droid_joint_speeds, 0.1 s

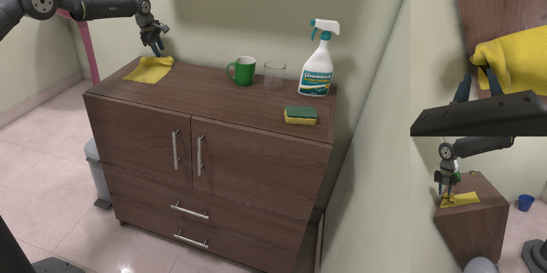R joints 15 73 25 0 58 71, 866 -221 572, 39 -10 -91, -92 -10 -38, 37. Camera -261 -879 1042, 75 29 -59, 36 -93 0

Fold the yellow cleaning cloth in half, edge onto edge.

[0.03, 0.03, -0.26, 0.00, 0.64, -0.60, 0.64]
